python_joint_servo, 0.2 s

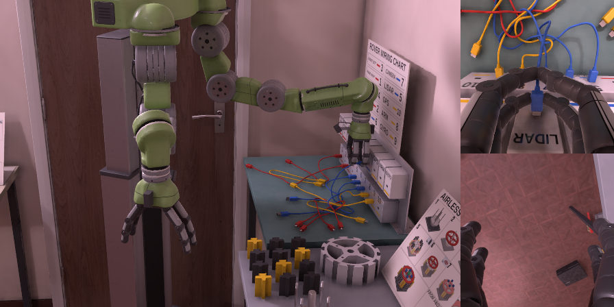R joints 63 5 78 35 106 164 39, 296 -618 265, 0 0 -100, 100 7 0, 126, tips 18 -74 147, 18 74 147, -18 74 147, -18 -74 147. L joints 10 15 55 33 48 -130 -27, 593 279 156, 0 -2 -100, -43 90 -2, 0, tips 18 5 145, 18 -4 145, -18 -12 146, -18 13 146. Torso joints 814. Base. Camera 847 -1629 918, -33 87 -37, 93 36 1
right.servo_j([1.099, 0.080, 1.361, 0.618, 1.848, 2.860, 0.679])
right.gripper.move(0.126)
right.move_thumb(0.018, -0.074, 0.147)
right.move_index(0.018, 0.074, 0.147)
right.move_middle(-0.018, 0.074, 0.147)
right.move_ring(-0.018, -0.074, 0.147)
left.servo_j([0.172, 0.265, 0.954, 0.582, 0.844, -2.269, -0.473])
left.gripper.move(0.000)
left.move_thumb(0.018, 0.005, 0.145)
left.move_index(0.018, -0.004, 0.145)
left.move_middle(-0.018, -0.012, 0.146)
left.move_ring(-0.018, 0.013, 0.146)
torso.move(0.814)
base.move(0.000, 0.000, 0.000)

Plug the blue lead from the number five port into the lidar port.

right.servo_j([1.097, 0.080, 1.361, 0.618, 1.848, 2.860, 0.680])
left.servo_j([0.174, 0.285, 0.937, 0.576, 0.836, -2.258, -0.482])
left.move_thumb(0.018, -0.022, 0.127)
left.move_index(0.018, 0.033, 0.115)
left.move_middle(-0.018, 0.029, 0.117)
left.move_ring(-0.018, -0.029, 0.117)
